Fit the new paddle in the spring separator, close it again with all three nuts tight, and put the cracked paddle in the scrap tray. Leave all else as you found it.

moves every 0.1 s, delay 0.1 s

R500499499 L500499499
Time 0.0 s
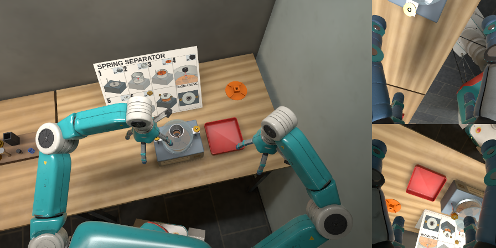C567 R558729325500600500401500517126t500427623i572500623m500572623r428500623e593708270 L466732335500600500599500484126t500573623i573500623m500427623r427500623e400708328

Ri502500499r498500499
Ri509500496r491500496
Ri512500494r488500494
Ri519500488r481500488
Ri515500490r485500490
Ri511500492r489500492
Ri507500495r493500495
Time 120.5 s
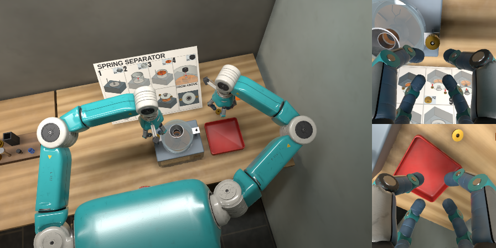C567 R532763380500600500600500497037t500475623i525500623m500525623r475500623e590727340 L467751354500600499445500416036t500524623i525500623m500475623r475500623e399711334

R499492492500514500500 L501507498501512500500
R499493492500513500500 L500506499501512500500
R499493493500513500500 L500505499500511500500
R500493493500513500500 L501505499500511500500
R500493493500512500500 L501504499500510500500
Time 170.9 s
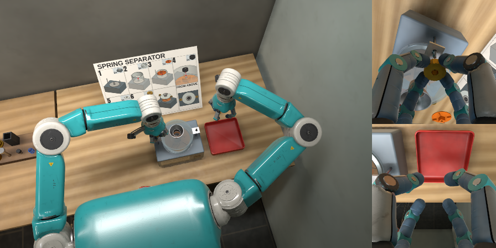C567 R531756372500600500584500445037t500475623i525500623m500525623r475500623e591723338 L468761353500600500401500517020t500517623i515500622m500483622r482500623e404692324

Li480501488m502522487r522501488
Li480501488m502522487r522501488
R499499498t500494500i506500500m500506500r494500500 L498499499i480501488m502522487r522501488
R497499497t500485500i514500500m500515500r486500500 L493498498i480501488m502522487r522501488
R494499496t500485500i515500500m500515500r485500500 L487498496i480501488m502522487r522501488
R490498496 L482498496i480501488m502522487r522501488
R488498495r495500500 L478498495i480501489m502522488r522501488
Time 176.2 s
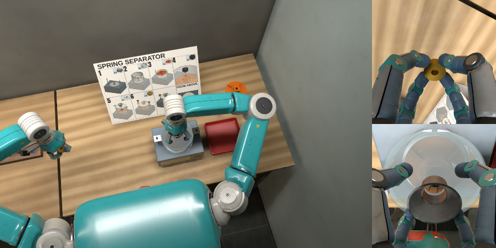C567 R487770357499600500584500445068t500459624i541500623m500541623r460500623e559727361 L381760338500600500401500517020t500517622i516500622m500483622r482500622e334697283

Li480502489m503522487r521502488
Li480502489m503522487r521502488
Rt500501500i499500500m500499500r501500500 Li480502489m503522487r521502488
Rt500510500i491500500m500490500r509500500 Li480502489m503522487r521502488
Rt500513500i488500500m500488500r512500500 Li480502489m503522487r521502488
Rt500513500i488500500m500487500r512500500 Lt501483491i480502489m503522487r521502488
Rt500513500i487500500m500487500r513500500 Li480502489m503522487r521502488
Rt500513500i487500500m500487500r513500500 Li480502489m503522487r521502488
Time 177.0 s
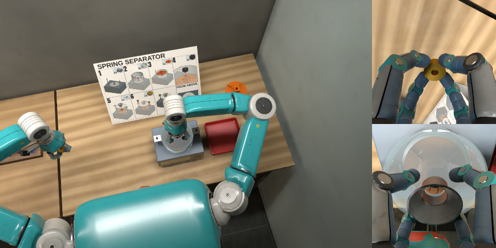C567 R487770357499600500584500445044t500472624i529500623m500529624r471500623e559727361 L381760338500600500401500517020t500517622i516500622m500483622r482500622e334697283

Rt500507500i489500500m500494500r508500500 Li480502488m503522487r521502488
Rt500501499i499500499m500498499r506500499 Li480503488m503522487r521503488
R501499499t500507497i493500497m500491496r506500497 Li480503488m503522487r521503488
Rt500512495i485500493m500484493r514500494 Li480503488m503522487r521503488
Rt500517492i478500489m500478489r520500490 Li480503488m503522487r521503488
Rt500514493i480500491m500480491r517500492 Li480503488m503522487r521503488
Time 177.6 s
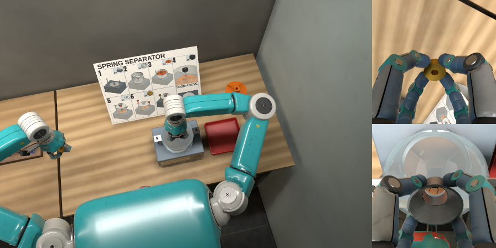C567 R487770357499600500584500445030t500480624i523500623m500523623r480500623e559727361 L381760338500600500401500517020t500517622i516500622m500483622r482500622e334697283

Rt500512494i483500492m500482492r514500493 Li480503488m503522487r521503488
Rt500513494i481500491m500480491r516500492 Li480503488m503522487r521503488
Rt500514493i479500490m500479490r518500491 Li480503488m503522487r521503488
Rt500515493i478500489m500478489 Li480503488m503522487r521503488
Li480503488m503522487r521503488
Rm501478489 Li480503489m503522487r521503488
R501498499 Li480503489m503522487r521503488
R501496499 Li480503488m503522487r521503488
R501495499 Lt501483490i480503488m503522487r521503488
R501495499 Li480503488m503522487r521503488
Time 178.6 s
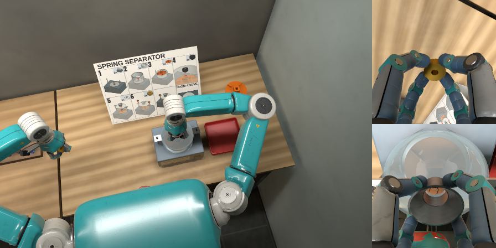C567 R487770357499600500584500445029t500480623i523500623m500522623r480500623e559727361 L381760338500600500401500517020t500517622i516500622m500483622r482500622e334697283

R501494499 Li480503488m503522487r521503488
R501493499 Li480503488m503522487r521503488
R500492499i478501490m501478490 Li480503489m503522487r521503488
R500492500m501478489 Li480503489m503522487r521503488
R501492500i478501490m501478490r519501491 Li480503489m503522487r521503488
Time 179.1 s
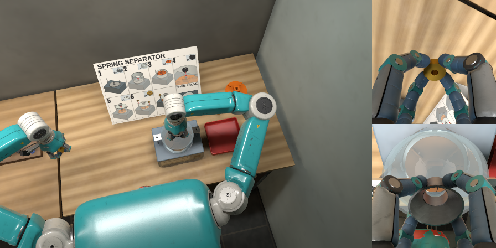C567 R487767357499600500584500445029t500480623i523500623m500523623r480500623e559726361 L381760338500600500401500517020t500517622i516500622m500483622r482500622e334697283

R501493500i478501489m501478489 Li480503489m503522487r521503488
R501493499i478501489m502478489 Li480503489m503522487r521503488
R501493499i478501489m502478489r518501491 Li480503489m503522487r521503488
R501492499i478501489m502477489r518501491 Li480503489m503522487r521503488
R500492499i478501489m502478489r518501490 Li480503488m503522487r521503488
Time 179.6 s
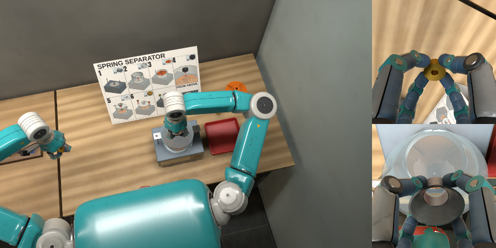C567 R488764357499600500584500445029t500480623i523500623m500523623r480500623e559724360 L381760338500600500401500517020t500517622i516500622m500483622r482500622e334697283

R500492499i478501489m502478489r518501490 Li480503488m503522487r521503488
R500492499i478501489m502478489r518501491 Li480503489m503522487r521503488
R500493499i478501489m502478489r518501491 Li480503489m503522487r521503488
Ri478501489m502478489r518501491 Lt501484491i480503489m503522487r521503488
Ri478501489m502478489r518501491 Lt501484491i480503489m503522487r521503488
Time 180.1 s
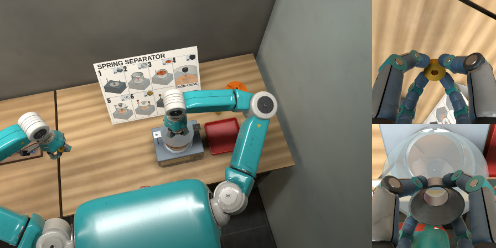C567 R488761357499600500584500445029t500480623i523500623m500523623r480500623e559723360 L381760338500600500401500517020t500517622i516500622m500483622r482500622e334697283

Ri478501489m502478489r518501491 Li480503488m503522487r521503488
Ri478502489m503478489r518502491 Li480503488m503522487r521503488
R497498498i478502489m503478489r518502491 Lt501483490i480503488m503522487r521503488
R493497497i478502489m503478489r518502491 Li480503488m503522487r521503488
R488496497i478502489m503478489r518502491 Lt501483491i480503489m503522487r521503488
R485496496i478502489m503478489r518502491e484493503 Lt501484491i480503489m503522487r521503488
R483496496i478502489m503478489r518502492e482492503 Lt501484491i480503489m503522487r521503488
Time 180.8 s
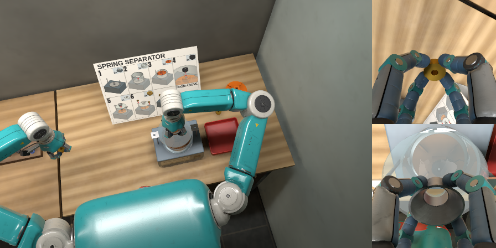C567 R484760356499600500584500445029t500480623i523500623m500523623r480500622e554721362 L381760338500600500401500517020t500517622i516500622m500483622r482500622e334697283

R481495495i478502489m503478489r517502492e479496504 Li480503489m503522487r521503489
R478495495i478502489m503478489r517502492 Li480503488m503522487r521503488
R476496494i477502489m503478489r518502492 Li480503488m503522487r521503488
R475496494i477502489m503478489r518502492 Li480503488m503522487r521503488
R473496494t501514494i477502489m503478489r518502492 Lt501483491i480503489m503522487r521503489
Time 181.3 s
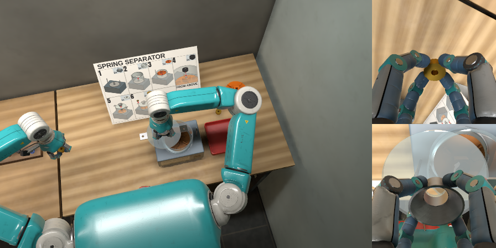C567 R472759354499600500584500445029t500480623i523500623m500523623r480500623e541719364 L381760338500600500401500517020t500517622i516500622m500483622r482500622e334697283

R471496494i478502489m503478489r518502491 Lt501483491i480503489m503522487r521503489
R469497493i478502489m503478489r517502491 Li480503489m503522487r521503488
R469498493i478502489m503478489r517502491 Lt501483490i480503489m503522487r521503488
R469498493t501514494i477502489m503478489r517502492 Lt501483490i480503489m503522487r521503488
R468498493t501514494i477502489m503477489r517502492 Lt501483490i480503488m503522487r521503488
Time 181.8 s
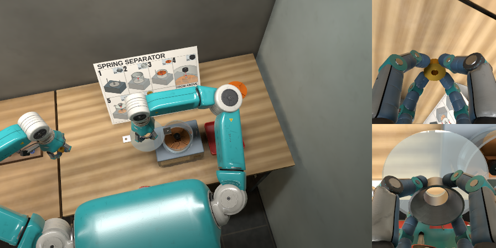C567 R456758351500600499584500445029t500480623i523500623m500523623r480500623e525718364 L381760338500600500401500517020t500517622i516500622m500483622r482500622e334697283

R467499493t501514494i478502489m503477489r517502492 Li480503488m503522487r521503488
R468501492t501514494i478502489m503477489r517502492 Lt501484491i480503489m503522487r521503488
R470502492t501514494i477502489m504477489r517502492 Lt501484491i480503489m503522487r521503488
R473508493t501514494i477502489m504477489r517502492 Li480503489m503522487r521503488
R477516495i477502489m504477489r517503492 Li480503488m503522487r521503488
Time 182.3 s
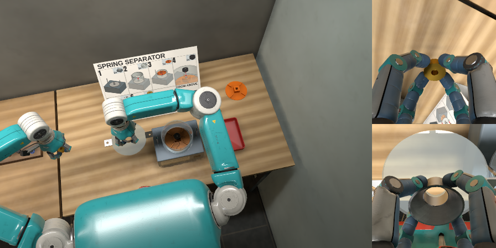C567 R439759348500600500584500445029t500480624i523500623m500523623r480500623e508718360 L381760338500600500401500517020t500517622i516500622m500483622r482500622e334697283

R484524497i478502489m504477489r517503492 Li480503488m503522487r521503488
R492528498i477503489m504477489r517503492 Lt501483491i480503489m503522487r521503489
R497529499i477503488m504477489r517503492 Lt501483491i480503489m503522487r521503489
R500528499i477503488m504477489r516503492 Li480503489m503522487r521503488
R501526500t501514494i477503489m504477489r516503492 Lt501483490i480503489m503522487r521503488
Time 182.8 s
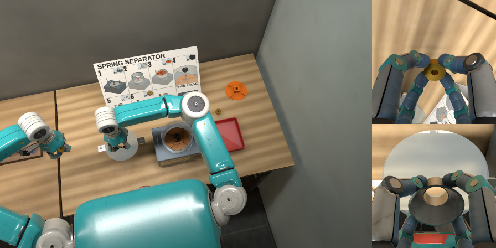C567 R433774347499600500584500445029t500480624i523500623m500523623r480500623e504726360 L381760338500600500401500517020t500517622i516500622m500483622r482500622e334697283

R500525500t501513494i478503489m504477489r516503492 Lt501483490i480503489m503522487r521503488
R500524500t501513494i478503489m504477489r516503493 Lt501483490i480503489m503522487r521503488
R499521499t501513494i478503489m504477489r516503493 Lt501483490i480503488m503522487r521503488
R500519499t501513494i477503489m504477489r516503493 Lt501484491i480503489m503522487r521503489
R500517499t501513494i477503488m504477489r516503492 Lt501484491i480503489m503522487r521503489
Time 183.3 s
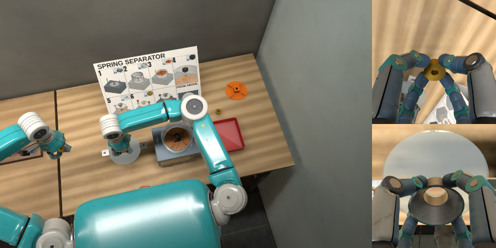C567 R433787347500600500584500445029t500480624i523500623m500523623r480500623e504732361 L381760338500600500401500517020t500517622i516500622m500483622r482500622e334697283

R501515498t501513494i477503488m504477489r516503492 Lt501484491i480503489m503522487r521503489
R501512498t501513494i477503489m504477489r516503493 Li480503488m503522487r521503488
R500507499t501513494i478503489m504477489r516503493 Li480503488m503522487r521503488
Rt501513494i478503489m504477489r516503493 Li480503488m503522487r521503488
Rt501513494i477503489m504477489r516503493 Lt501483491i480503489m503522487r521503489
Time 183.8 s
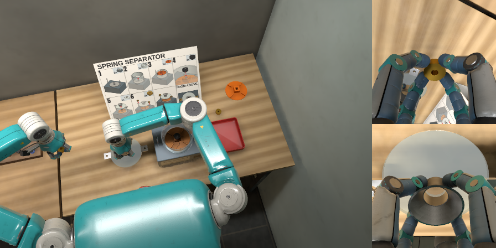C567 R433795347499600500584500445029t500480624i523500623m500523623r480500623e504736361 L381760338500600500401500517020t500517622i516500622m500483622r482500622e334697283

Rt501513494i477503489m504477489r516503493 Lt501483491i480503489m503522487r521503489
Rt501513494i477503489m504477489r516503493 Li480503489m503522487r521503488
R501499499t501513494i478503489m504477489r516503493 Lt501483490i480503489m503522487r521503488
R501502499t501513494i478503489m504477489r516503493 Lt501483490i480503489m503522487r521503488
R500504499t501513494i477503489m504477489r516503493 Lt501483490i480503489m503522487r521503488
R500504499t501513494i477503489m504477489r516503493 Li480503489m503522487r521503489
R500504499t501513494i477503489m504477489r516503493 Lt501483491i480503489m503522487r521503489
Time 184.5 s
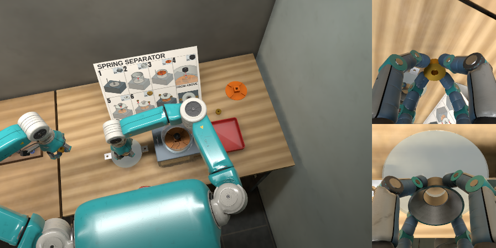C567 R433796347499600500584500445029t500480624i523500623m500523623r480500623e504737361 L381760338500600500401500517020t500517622i516500622m500483622r482500622e334697283

R500504499t501513494i478503489m504477489r516503493 Lt501484491i480503489m503522487r521503489
R500504499t501513494i478503489m504477489r516503493 Lt501484491i480503489m503522487r521503489
R501504499t501513494i477503489m505477489r516503493 Lt501483490i480503488m504522487r521503488
R501504499t501513494i477503488m505477489r516503493 Lt501483490i480503489m504522487r521503488
R500504499t501513494i477503489m505477489r516504493 Lt501483491i480503489m504522487r521503489
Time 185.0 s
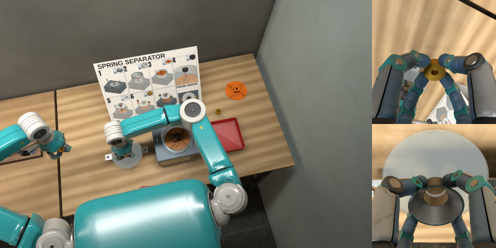C567 R433799347499600500584500445029t500480624i523500623m500523623r480500623e504739361 L381760338500600500401500517020t500517622i516500622m500483622r482500622e334697283

R499504499t501513494i478503489m505477489r515504493 Lt501484491i480503489m504522487r521503489
R500504499t501513494i478503489m505477489r515504493 Lt501484491i480503489m504522487r521503489
R500504499t501513494i477503488m505477489r515504493 Lt501483491i480503489m504522487r521503489
R500504499t501513494i477503488m505477489r515504493 Lt501483490i480503488m504522487r521503488
R500503499t501513494i477504488m505477489r515504493 Li480503488m504522487r521503488
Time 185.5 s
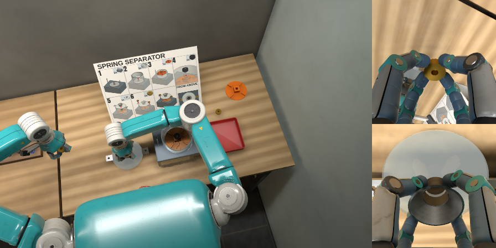C567 R433803347499600500584500445029t500480624i523500623m500523623r480500623e504741361 L381760338500600500401500517020t500517622i516500622m500483622r482500622e334697283

R501502499t501513494i478504489m505477489r515504493 Lt501483491i480503489m504522487r521503489
R501501499t501513494i478504489m505477489r515504493 Lt501483491i480503489m504522487r521503489
R500500500t501513494i478504489m505477489r515504493 Lt501483491i480503489m504522487r521503489
R500500500t501513494i477504489m505477489r515504493 Lt501483490i480503489m504522487r521503488
R500501499t501513494i477504489m505477489r515504493 Lt501483490i480503489m504522487r521503488
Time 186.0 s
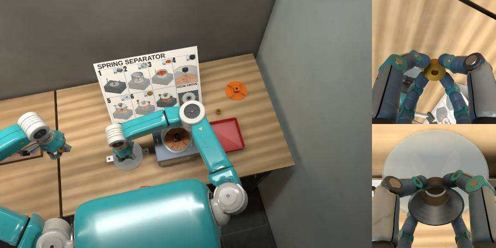C567 R433804347499600500584500445029t500480624i523500623m500523623r480500623e504742361 L381760338500600500401500517020t500517622i516500622m500483622r482500622e334697283

Rt501513494i478504489m505477489r515504493 Lt501483490i480503489m504522487r521503488
R501500499t501513494i478504489m505477489r515504493 Li480503489m504522487r521503489
R501501500t501513494i478504489m505477489r515504493 Lt501483491i480503489m504522487r521503489
Rt501513494i477504488m505477488r515504493 Lt501483491i480503489m504522487r521503489
R500500499t501513494i477504488m505477488r515504493 Lt501483491i480503489m504522487r521503489
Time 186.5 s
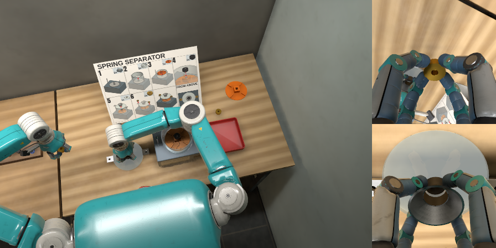C567 R433806347499600500584500445029t500480624i523500623m500523623r480500623e504742361 L381760338500600500401500517020t500517622i516500622m500483622r482500622e334697283

R500500499t501513494i478504489m505477489r515504493 Lt501483490i480503489m504522487r521503488
R500501499t501513494i478504489m505477489r515504493 Lt501483490i480503489m504522487r521503488
R500501499t501512494i478504489m505477489r515504493 Lt501483490i480503489m504522487r521503488
R500498499t501512494i478504489m505477489r515504493 Lt501483490i480503488m504522487r521503488
Rt501512495i478504489m505477489r514504494 Lt501483491i480503489m504522487r521503489
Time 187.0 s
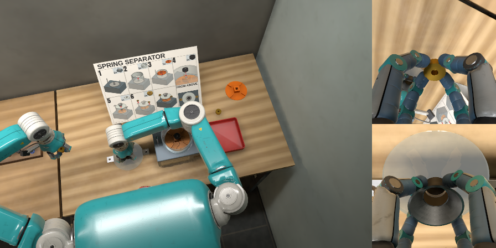C567 R433806347499600500584500445029t500480623i523500623m500523623r480500623e504743361 L381760338500600500401500517020t500517622i516500622m500483622r482500622e334697283

Rt501512495i478504489m505478489r514504494 Lt501483491i480503489m504522487r521503489
Rt501512495i478504489m505477489r514504494 Lt501483491i480503489m504522487r521503489
Rt501513495i478504489m505478489r514504494 Lt501483490i480503488m504522487r521503488
Rt501513495i478504489m505478489r514504494 Lt501483490i480503489m504522487r521503489
Rt501509496i484503493m503484493r510503496 Lt501483490i480503489m504522487r521503489
Rt500503499i495501499m501495499r503501499 Lt501483490i480503489m504522487r521503488
Rt500499500i501500500m500501500r499500500 Lt501483491i480503489m504522487r521503489
Rt500498500i502500500m500502500r498500500 Lt501483491i480503489m504522487r521503489
Rt500497500i503500500m500503500r497500500 Lt501483491i480503489m504522487r521503489
Rt500495499i504500499m500504499r496500499 Lt501483490i480503489m504522487r521503488
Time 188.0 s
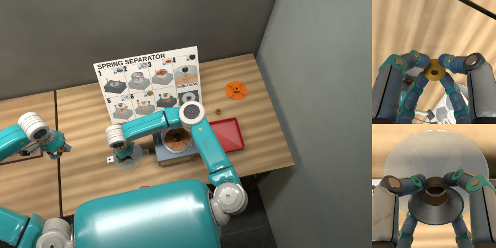C567 R433806347499600500584500445034t500477624i525500624m500525624r477500623e504743361 L381760338500600500401500517020t500517623i516500622m500483622r482500622e334697283

Rt500487499i512500499m500512499r488500499 Lt501483490i480503489m504522487r521503488
Rt500483499i516500499m500516499r483500500 Lt501483490i480503489m504522487r521503489
Ri512500500m500512500 Lt501483490i480503488m504522487r521503488
Lt501483491i480503489m504522487r521503489
Rt500498500 Lt501483491i480503489m504522487r521503489
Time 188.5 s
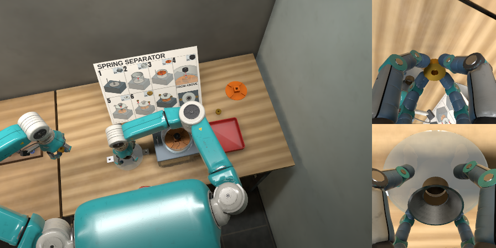C567 R433806347499600500584500445067t500460623i540500623m500540623r461500623e504743361 L381760338500600500401500517020t500517622i516500622m500483622r482500622e334697283

Lt501483491i480503489m504522487r521503489
Lt501483490i480503489m504522487r521503489
Lt501483490i480503489m504522487r521503489
Lt501483490i480503489m504522487r521503489
Lt501483490i480503489m504522487r521503488
Lt501483491i480503489m504522487r521503489
R500497500 Lt501483491i480503489m504522487r521503489
R500491500 Lt501483491i480503489m504522487r521503489
R500484500 Lt501483490i480503489m504522487r521503489
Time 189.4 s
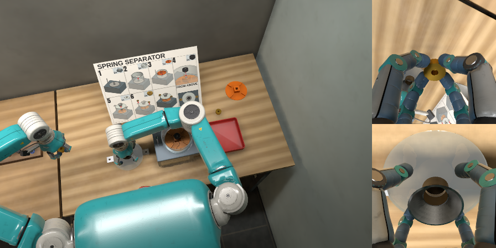C567 R433806347499600500584500445067t500459623i540500623m500540623r460500623e504742361 L381760338500600500401500517020t500517622i516500622m500483622r482500622e334697283

R500481499 Lt501483490i480503489m504522487r521503489
R500480498 Lt501483490i480503489m504522487r521503489
R500480498 Lt501483490i480503489m504522487r521503488
R500483499 Lt501483490i480503489m504522487r521503488
R500489499 Lt501483491i480503489m504522487r521503489
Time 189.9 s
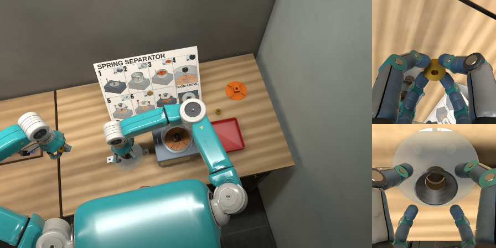C567 R433796347499600500584500445067t500459623i540500623m500540623r460500623e504736361 L381760338500600500401500517020t500516622i516500622m500483622r482500622e334697283

Lt501483491i480503489m504522487r521503489
Lt501483491i480503489m504522487r520503489
Lt501483490i480503489m504522487r520503489
R500498499t500505500i495500500m500495500r505500500 Lt501483490i480503489m504522487r521503489
R500495500t500512500i488500500m500488500r512500500 Lt501483490i480503489m504522487r521503489
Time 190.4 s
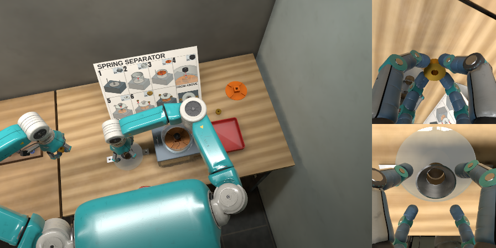C567 R433794347499600500584500445066t500460623i540500623m500540623r460500623e504736361 L381760338500600500401500517020t500517622i516500622m500483622r482500622e334697283

R501491500t500512500i488500500m500488500r512500500 Lt501483490i480503489m504522487r521503489
R501489500t500511500i488500500m500488500r512500500 Lt501483490i480503488m504522487r520503488
R501488499500501500500t500504499i494500498m500494498r506500498 Lt501483491i480503489m504522487r520503489
R500486499500504500500t500503500i497500500m500497500r503500500 Lt501483491i480503489m504522487r520503489
R500485498500507500500t500503499i495500499m500495499r505500499 Lt501483490i480503489m504522487r520503489
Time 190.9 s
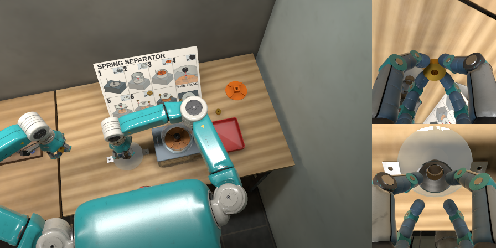C567 R433789347499600500582500443039t500474623i526500622m500526622r474500622e504733361 L381760338500600500401500517020t500517622i516500622m500483622r482500622e334697283

R500484498500510499500t500509497i488500496m500488496r512500496 Lt501483490i480503489m504522487r520503489
R501483499500511499500t500502499i497500499m500497499r503500499 Lt501483490i480503489m504522487r520503489
R500482500500512500500t500506498i492500497m500492497r508500497 Lt501483490i480503489m504522487r520503489
R500481500500513500500t500496502i506500503m500506503r494500503 Lt501483490i480503489m504522487r520503489
R501479500500514500500 Lt501483490i480503489m504522487r520503489
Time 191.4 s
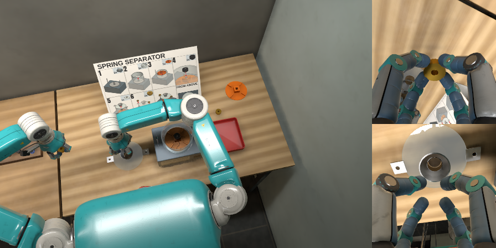C567 R433780347500600500569500427025t500480621i518500621m500518621r482500621e504728361 L381760338500600500401500517020t500516622i516500622m500483622r482500622e334697283

R501479499500514500500 Lt501483490i480503489m504522487r520503489
R500478499500514500500 Lt501483490i480503489m504522487r520503489
R500478500500515500500 Lt501483491i480503489m504522487r520503489
R502477500500516500500 Lt501483491i480503489m504522487r520503489
R505477499500516500500 Lt501483490i480503489m504522487r520503489
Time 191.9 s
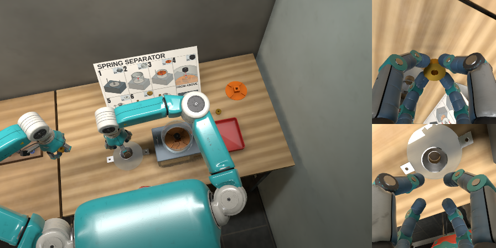C567 R433769347500600499546500411035t500476623i525500623m500524623r476500623e505721360 L381760338500600500401500517020t500517622i516500622m500483622r482500622e334697283

R508477501501516500500 Lt501483490i480503489m504522487r520503489
R512479502500517500500 Lt501483490i480503489m504522487r520503489
R517484503500517500500 Lt501483490i480503489m504522487r520503489
R521489503500517499500 Lt501483490i480503489m504522487r520503489
R523494503500517499500 Lt501483490i480503489m504522487r520503489
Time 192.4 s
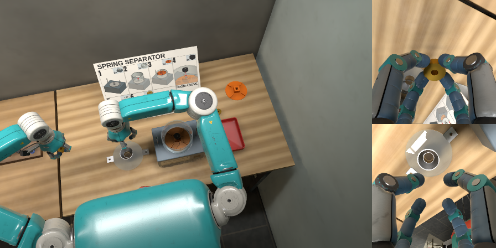C567 R440760348500600500519500402035t500476623i525500623m500524623r476500623e510715360 L381760338500600500401500517020t500516622i516500622m500483622r482500622e334697283

R524497503500518500500 Lt501483491i480503489m504522487r520503489
R524499504500518500500 Lt501483491i480503489m504522487r520503489
R524498505500517500500 Lt501483490i480503489m504522487r520503489
R524498505500517500500 Lt501483490i480503489m504522487r520503489
R524499504500517500500 Lt501483490i480503489m504522487r520503489
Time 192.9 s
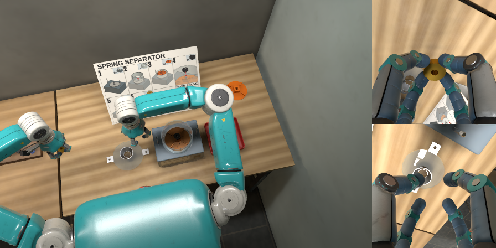C567 R454759351500600500483500401035t500476623i525500623m500524623r476500623e525713362 L381760338500600500401500517020t500517622i516500622m500483622r482500622e334697283

R524499504500517499500 Lt501483490i480503489m504522487r520503489
R523499504500517499500 Lt501483490i480503489m504522487r520503489
R523498504500517500500 Lt501483490i480503489m504522487r520503489
R523498503499517500500 Lt501483490i480503489m504522487r520503489
R523498503499517500500 Lt501483490i480503489m504522487r520503489
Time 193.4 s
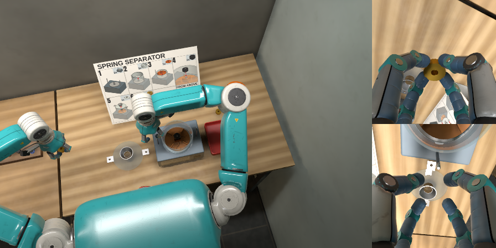C567 R466759353500600500452500412035t500476623i525500623m500524623r476500623e538712362 L381760338500600500401500517020t500516622i516500622m500483622r482500622e334697283

R523499504500516500500 Lt501483490i480503489m504522487r520503489
R522499504500515500500 Lt501483490i480503488m504522487r520503489
R521499503500515499500 Lt501483490i480503488m504522487r520503489
R520500503500515499500 Lt501483490i480503489m504522487r520503489
R519500503500514500500 Lt501483490i480503489m505522487r520503489
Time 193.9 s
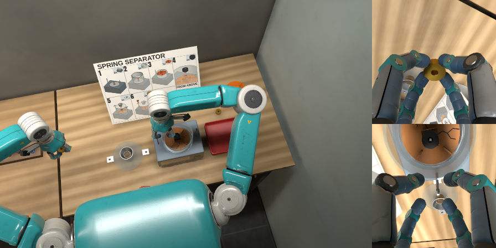C567 R478760355500600500429500430035t500476623i525500623m500524623r476500623e550711360 L381760338500600500401500517020t500516622i516500622m500483622r482500622e334697283

R518502503500514500500 Lt501483490i480503489m505522487r520503489
R517504502500513500500 Lt501483490i480503489m505522487r520503489
R514506502500512500500 Lt501483490i480503489m505522487r520503489
R512508502500511500500 Lt501483490i480503489m505522487r520503489
R509511501500510500500 Lt501483490i480503489m505522487r520503489
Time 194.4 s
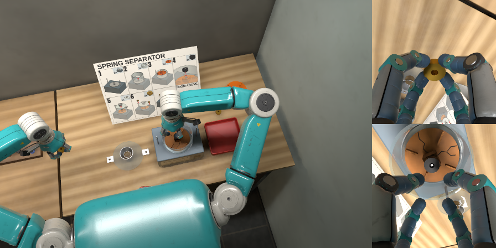C567 R487763357500600500414500448035t500476623i525500623m500524623r476500623e559712357 L381760338500600500401500517020t500516622i516500622m500483622r482500622e334697283

R505511500500508500500 Lt501483490i480503489m505522487r520503489
R502511499 Lt501483490i480503489m505522487r520503489
R501510499 Lt501483490i480503489m505522487r520503489
R500509499 Lt501483490i480503489m505522487r520503489
R500507499 Lt501483490i480503489m505522487r520503489
